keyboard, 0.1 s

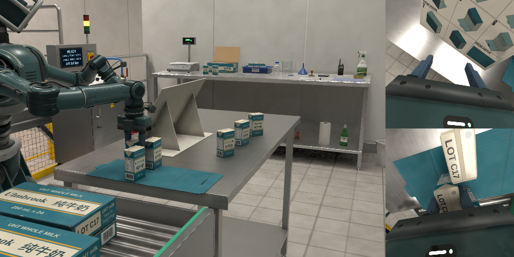R -197 392 1355, 0 100 0, 90 0 -43, 40. L -285 290 1820, 64 77 -1, -1 0 -100, 78. Base. Camera 471, 0 23 97, 100 0 0

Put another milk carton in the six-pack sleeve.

R> d3 f1 s1 x4
